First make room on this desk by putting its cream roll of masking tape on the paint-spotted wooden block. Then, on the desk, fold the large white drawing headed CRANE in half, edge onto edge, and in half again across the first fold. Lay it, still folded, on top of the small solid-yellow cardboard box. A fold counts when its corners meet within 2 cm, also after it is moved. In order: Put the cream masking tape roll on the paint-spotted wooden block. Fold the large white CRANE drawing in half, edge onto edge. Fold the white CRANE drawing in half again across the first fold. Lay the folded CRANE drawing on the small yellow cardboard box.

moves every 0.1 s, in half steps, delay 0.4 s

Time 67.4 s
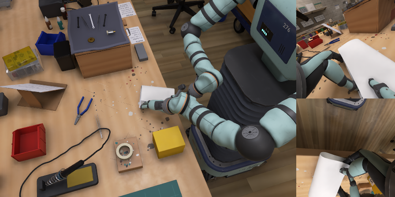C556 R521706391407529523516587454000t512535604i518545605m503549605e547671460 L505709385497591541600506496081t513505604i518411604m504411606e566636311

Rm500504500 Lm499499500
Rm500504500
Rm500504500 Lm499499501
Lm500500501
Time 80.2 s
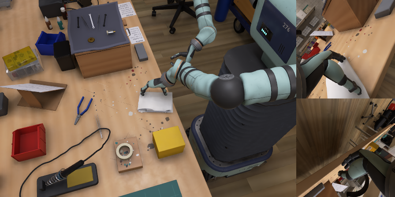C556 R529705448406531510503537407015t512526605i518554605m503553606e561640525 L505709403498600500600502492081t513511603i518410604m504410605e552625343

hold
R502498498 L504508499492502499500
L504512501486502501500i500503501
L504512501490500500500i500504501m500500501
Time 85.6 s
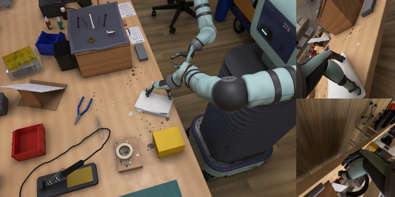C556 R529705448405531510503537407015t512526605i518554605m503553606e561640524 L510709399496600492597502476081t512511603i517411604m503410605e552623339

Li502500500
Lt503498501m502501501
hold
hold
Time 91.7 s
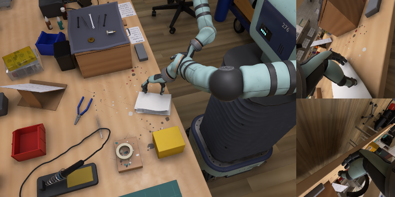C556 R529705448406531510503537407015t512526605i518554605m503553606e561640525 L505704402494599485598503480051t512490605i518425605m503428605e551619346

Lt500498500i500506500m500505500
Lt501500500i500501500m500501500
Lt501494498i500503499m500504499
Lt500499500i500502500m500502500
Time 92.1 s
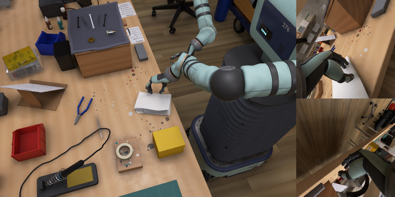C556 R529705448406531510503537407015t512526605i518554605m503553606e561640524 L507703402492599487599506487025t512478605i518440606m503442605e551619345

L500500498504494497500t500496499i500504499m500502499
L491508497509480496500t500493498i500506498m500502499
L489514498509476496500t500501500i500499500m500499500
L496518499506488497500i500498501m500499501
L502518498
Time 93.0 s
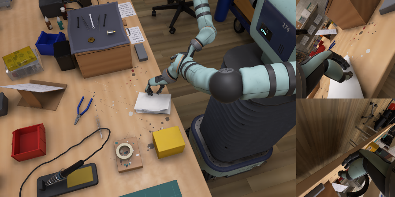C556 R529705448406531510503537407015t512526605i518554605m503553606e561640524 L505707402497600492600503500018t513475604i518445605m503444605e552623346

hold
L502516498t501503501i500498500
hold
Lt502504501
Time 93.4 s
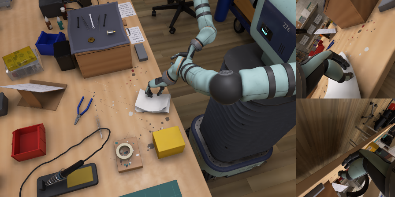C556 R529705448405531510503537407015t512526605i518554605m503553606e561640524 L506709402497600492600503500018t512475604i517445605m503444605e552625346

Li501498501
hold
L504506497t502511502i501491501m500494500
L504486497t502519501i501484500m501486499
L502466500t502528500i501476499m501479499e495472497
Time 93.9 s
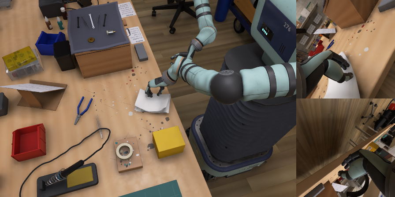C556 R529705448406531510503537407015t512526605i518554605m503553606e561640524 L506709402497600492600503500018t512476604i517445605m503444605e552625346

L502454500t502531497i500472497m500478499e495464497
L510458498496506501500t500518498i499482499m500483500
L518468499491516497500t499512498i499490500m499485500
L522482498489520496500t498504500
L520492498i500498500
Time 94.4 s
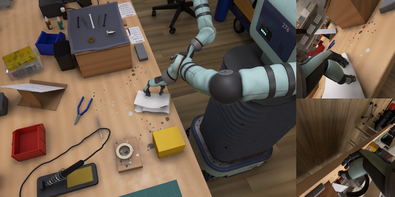C556 R528705448406532510503537407015t512526605i518554605m503553606e561640524 L505705402497600492600503500054t514495605i519427605m504429605e551620345

L514498499m500498500
hold
hold
hold
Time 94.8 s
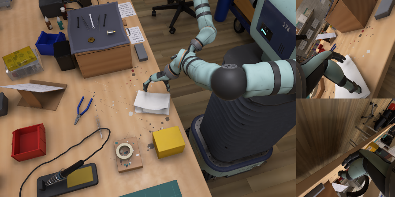C556 R529705448406531510503537407015t512526605i518554605m503553606e561640524 L509700401497599487599501489081t513511603i518413604m503411605e551616344

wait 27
Lt503498501
Lt526482502i501490496m500494500
Lt547457492i503479488m500484497
Lt547433476i504474482m500471489
Lt520423461i504478482m500473486
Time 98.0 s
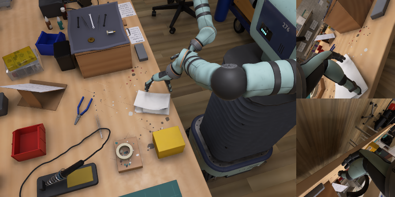C556 R529705448406531510503537407015t512526605i518554605m503553606e561640524 L510700401498599487599501489081t513511603i518411604m503410605e551616344

Lt493439465m500478485
hold
Lm501493493
Lt493494497i500497496
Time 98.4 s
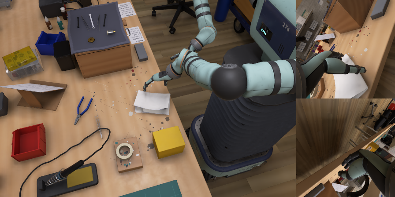C556 R529705448406531510503537407015t512526605i518554605m503553606e561640524 L510700401498599487599501489061t564463592i521391593m503389599e551616344

L504500497501500504500t494497499
L505508495504502511500
L509518492507504519500t497498499
L511524492511504525500t499499499
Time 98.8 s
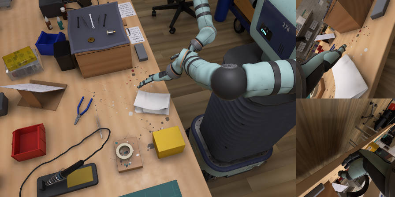C556 R529705448406531510503537407015t512526605i518554605m503553606e561640524 L510700401498599487599501489027t551416564i523381584m504372587e551616344

L510528490513504528500
L510530490514504530500t499500500e511550482
L511530492512504530500t499500500
L511528492511504528500t500499500
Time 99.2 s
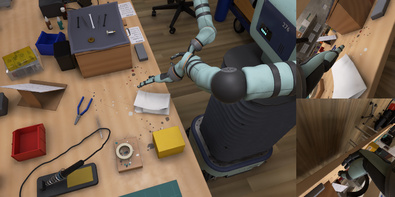C556 R529705448406531510503537407015t512526605i518554605m503553606e561640524 L510703401487599491599512487024t547413563i522381583m504371585e552621340

L511526492511504525500
L509520492510502521500
L507512495507502515500t497499500e516538489
L504504497t495498500
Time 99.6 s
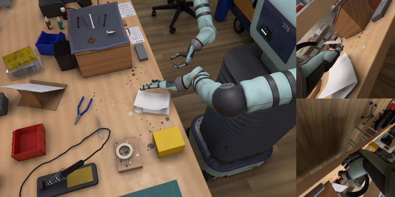C556 R529705448406531510503537407015t512526605i518554605m503553606e561640524 L512710399466594500593534487024t546413563i522381583m504371585e555633336

Lt500500501
Lt501500500
Lt503501500
L496504501501500504500
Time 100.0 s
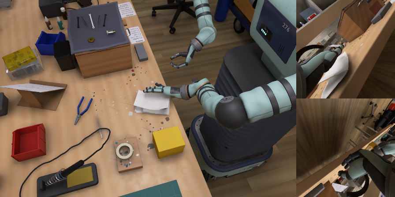C556 R529705448406531510503537407015t512526605i518554605m503553606e561640524 L513714398454589507588547487024t547413562i522381583m504371585e558640334

L482520503502500510500
L478532502502500510500e517544515
L486534501501500506500t501500500e522548508
L496528501t499500500e519538505
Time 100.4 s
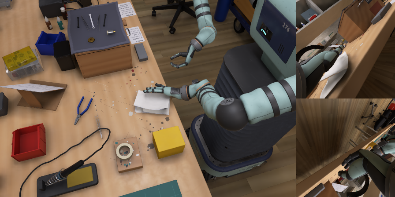C556 R529705448406531510503537407015t512526605i518554605m503553606e561640524 L512714398453588507587547487024t547413562i522381583m504371585e558641334

L500512500t501500500
Lt499500500
hold
hold
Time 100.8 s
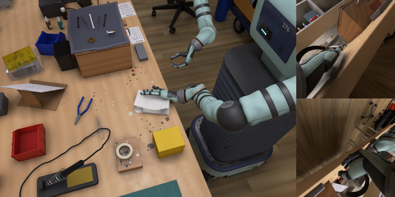C556 R529705448406531510503537407015t512526605i518554605m503553606e561640524 L508721399449586507585552488024t548413562i522381583m504371585e562650336

L502500498
L502504498t498499500
L502508500
L502510500t501500500i500499499
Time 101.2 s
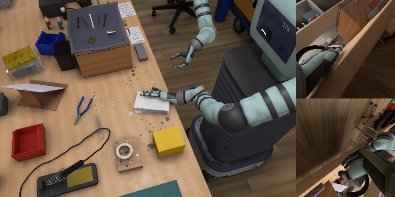C556 R529705448406531510503537407015t512526605i518554605m503553606e561640524 L508722399449586507585552488025t548413562i522381583m504371585e563650336

L502510500
L502512500t502501500i500499498
Li500498497
hold
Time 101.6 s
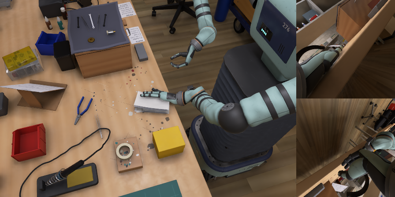C556 R529705448406531510503537407015t512526605i518554605m503553606e561640524 L508723399449586508585552488024t545412562i522380583m504371585e563651337

L502514500i500499498
hold
Lt503502501
Lt504502501i501498496
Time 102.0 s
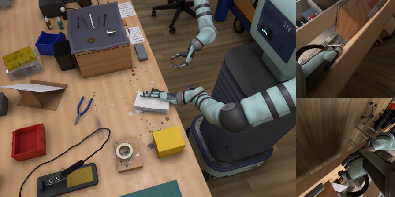C556 R529705448406531510503537407015t512526605i518554605m503553606e561640524 L508724399450586508585551488024t545412562i522380582m504371585e563650337

Li501497496
Lt504502500i501497495
Lt503501500i500498496
Lt503501500i500499498
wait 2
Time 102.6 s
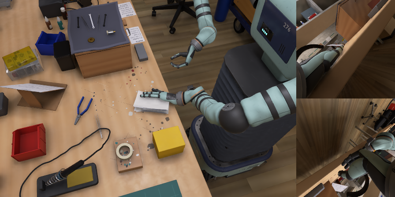C556 R529705448406531510503537407015t512526605i518554605m503553606e561640524 L508724399451587508586550488025t546413563i523380582m504371585e563650337

Li500499498
L500510498t499500500i500498497
L500500498e511518496
L500486498497498507500i500498496e514518487
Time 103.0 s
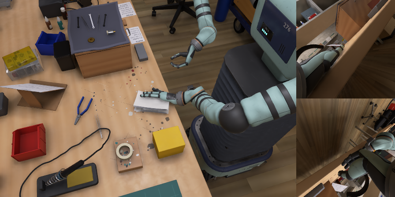C556 R529705448406531510503537407015t512526605i518554605m503553606e561640524 L508724399451586508586550488025t549414563i522380583m504371585e563650337

L502470500t500499500e506504487
L502460500i500498497e498490488
L502462500499498504500t499499500e494486489
L504468499t501500500e495488493
L502482500498500502500t499500500i501498498
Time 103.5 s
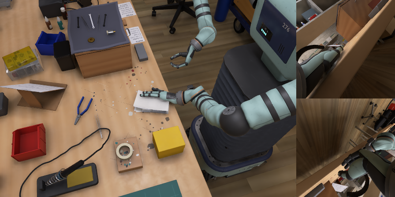C556 R528705448406531510503537407015t512526605i518554605m503553606e561640524 L508721399449586507585551488025t548413563i522380583m504371585e564652334

L500492498t499500500
hold
Lt495498500i500498498
L500498500500500498500t498499500
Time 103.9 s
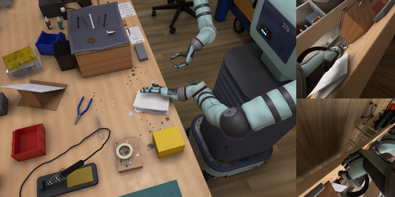C556 R529705448406531510503537407015t512526605i518554605m503553606e561640525 L508715399447585506584553488025t549413562i522380583m504371585e563649332

L494496501494500491500
L489496504491500485500t502501500
L489508504491500485500
L492520501494500489500
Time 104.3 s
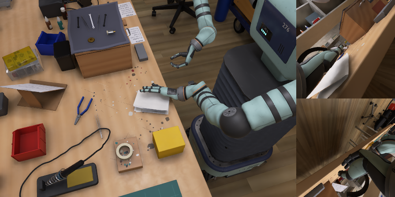C556 R529705448406531510503537407015t512526605i518554605m503553606e561640525 L507715399448585506584552488024t545412562i523379581m504371585e563649332

L498524500
L502520500
L504510499
hold
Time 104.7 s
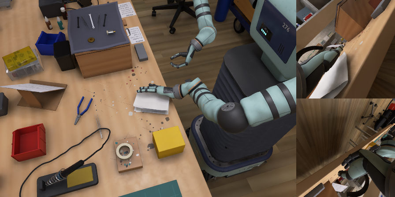C556 R529705448406531510503537407015t512526605i518554605m503553606e561640524 L505717400457590500589543485025t546413562i523379581m504371585e561647336

L502498498
hold
hold
hold
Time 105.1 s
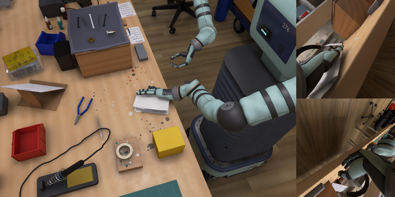C556 R529705448406531510503537407015t512526605i518554605m503553606e561640524 L505721400457590500589543485025t547413562i523379581m504371585e562648337

L501502496491500497500
L502508489481500495500
L504508489483500497500
L505506493
L504506497t499500500
L504508497
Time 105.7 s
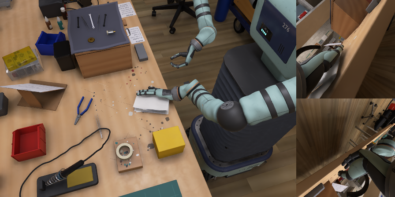C556 R529705448406531510503537407015t512526605i518554605m503553606e561640524 L505722398459591494590540482025t547413562i523379581m504371585e561648338

L504510497t499500502
L501512496t500501502
L501512496i500502501m499501502
L503512495t501502503i501502502
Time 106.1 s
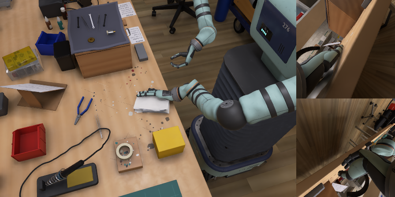C556 R529705448406531510503537407015t512526605i518554605m503553606e561640524 L505723398458591491590539481025t546412561i522377579m504371585e562649338

L503514495t500502503i501503502
L503516495t501502504i501503502m500502503
Li501503502
Li501503502m500503503
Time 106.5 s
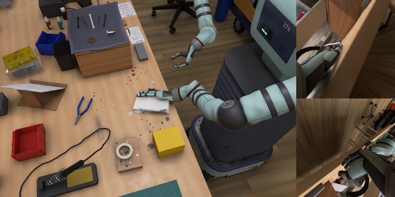C556 R529705448406531510503537407015t512526605i518554605m503553606e561640524 L505723398458590492590540481025t546411560i522377578m504370584e562650338

Lt502503504i501503501m500501501
Lt502503505i501502501m500502502
L503516493i501502500m500503504
Lt502504505i501504502m500504504
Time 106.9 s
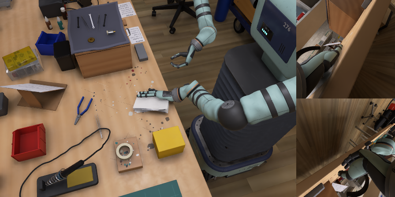C556 R529705448406531510503537407015t512526605i518554605m503553606e561640524 L505724398457590493589541481025t545411560i522377578m504370584e562650338

Lt502505507i501503502
Li501501501
Lt502505507i501504505m500505505
L503516495i500504506
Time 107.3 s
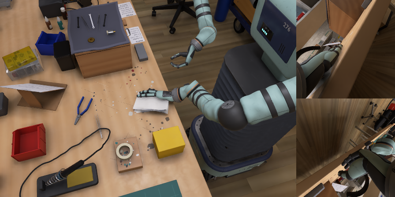C556 R529705448406531510503537407015t512526605i518554605m503553606e561640524 L505724398458590493590540481024t546411560i523378577m504370584e562650338

Lt502505507i500504507
Lt502506508i500502504m500505505
Li500505506m500505505
Lt502506508i500506507m500505505
Lt502506509i500506507
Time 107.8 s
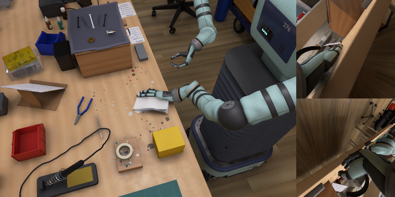C556 R529705448406531510503537407015t512526605i518554605m503553606e561640524 L505724398457590493589541481024t546411560i523378578m504370584e562650338

L503516495t501506509i500506507m500504505
L505504495497498494500t502506509i500506507m500504505
L505490493499500496500t502507509i500506507
L505474495502500498500t503505506m500502503
L508462501504500501500t503505504i500503503m500499500e493482485
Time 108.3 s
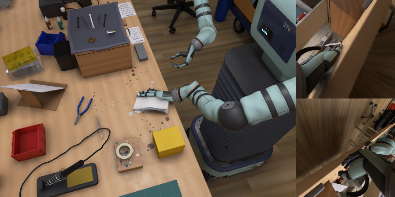C556 R529705448406531510503537407015t512526605i518554605m503553606e561640524 L505723398456590494589542481024t546412561i523379580m503372586e562650338

L511458506507500503500t501500499i500498498m500497497e494482487
L511462506t499496495i500496495e496486489
L507476505502500502500t498496495i500495495m500498497e499492494
Lt498496495
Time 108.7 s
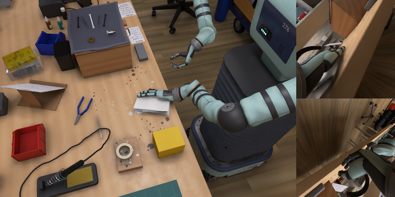C556 R528705448406531510503537407015t512526605i518554605m503553606e561640524 L506720398457590495589541483025t548417569i522384587m503375590e562648335

L502498498
hold
L503498495502500500500i500499498
L508502476509502504500
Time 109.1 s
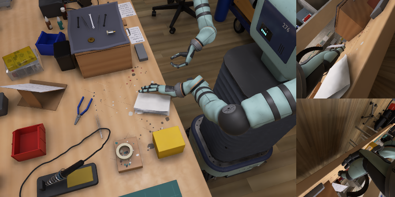C556 R529705448406531510503537407015t512526605i518554605m503553606e561640525 L507713399456590498589543484025t547414565i523380582m503373589e561646333

L513512457516502509500i500500499
L513530459514500508500i500501501e519520470
L509546472507500505500e515524495
L504546489
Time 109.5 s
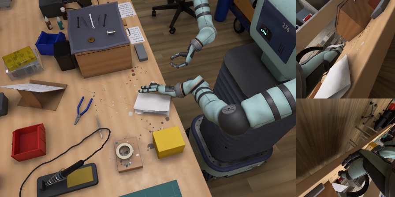C556 R529705448406531510503537407015t512526605i518554605m503553606e561640524 L507713398456590499589544484024t547413562i523379581m503374589e562646330

L504534497
L502518500
L504508497m500497497
Lm500497496
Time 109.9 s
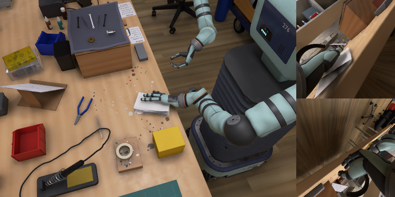C556 R529705448406531510503537407015t512526605i518554605m503553606e561640525 L509721391451587507586549488024t547413562i523380581m503374589e566651327

L502508498500500500500m501497495
Lt501501501m501497496
L502502498m501498496
L502482498m500498495
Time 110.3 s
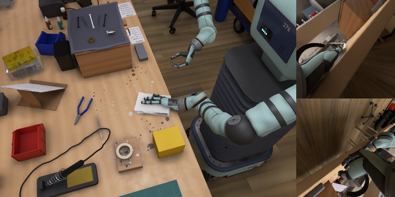C556 R529705448406531510503537407015t512526605i518554605m503553606e561640524 L509724391452587507586549488024t546412562i523380581m503372587e566652328

L501460496t501501501m500498495e491478485
L498450480m500498497e489466474
L496458466m500499498
L498496468t500499500
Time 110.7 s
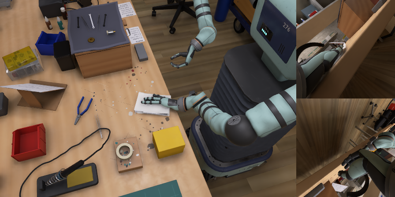C556 R529705448406531510503537407015t512526605i518554605m503553606e561640524 L509724391452588507587548488025t546413562i523380581m504371585e566652327

L499534474m500499498
L499546484m500499498e508522513
L501538496t501500500m500499499
L502520500t499500500m500498497
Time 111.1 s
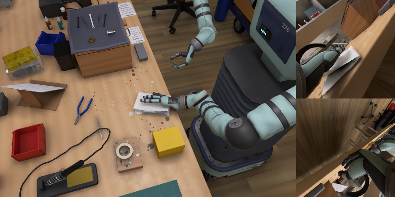C556 R529705448406531510503537407015t512526605i518554605m503553606e561640525 L508715386451587507586549488025t547413563i523380581m504371586e565647321

Lt500500499
Lt499499500m500498497
hold
Lt500500501
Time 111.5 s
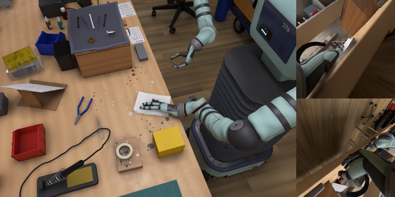C556 R529705448406531510503537407015t512526605i518554605m503553606e561640524 L508724384451587507586549488025t547413562i523380581m504371586e567650323

Lt500501501
Lm499498496
Lt499500500m500498496
L502506498t500501500m500498495
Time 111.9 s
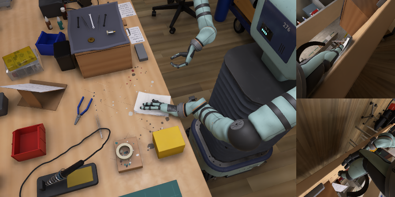C556 R529705448406531510503537407015t512526605i518554605m503553606e561640524 L508724384452587508586549488024t545412562i523380581m504371586e567650323

Lt500501500m500498495
Lt502501500m500497493
Lt502501500m500497494
Lt504501500m500500499
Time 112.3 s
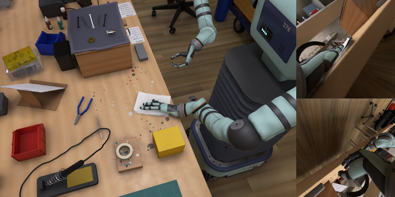C556 R529705448406531510503537407015t512526605i518554605m503553606e561640524 L508724384452587507587549488024t545412562i523380581m504371585e567650323

Lt502501500m500502504
Lt503501500m500504506
Lt503501500m500503504
L502496500
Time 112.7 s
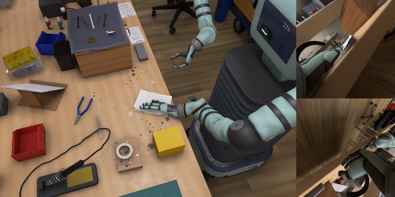C556 R529705448406531510503537407015t512526605i518554605m503553606e561640524 L508724384452588508587548488026t545412562i523380581m504368580e567650322

L502474500
L501452492t502501501e493474481
L499448474496500503500t500500501e493460471
L498472464t499499500
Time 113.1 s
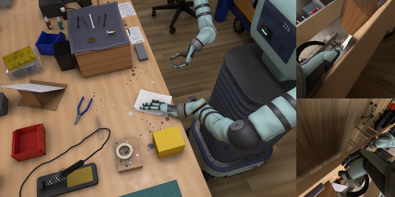C556 R529705448406531510503537407015t512526605i518554605m503553606e561640524 L508724384453588508587548488025t547413562i523380581m504371586e567650322

L496514466
L498542476498500500500
L500544490
L504532497t499500500e503520516
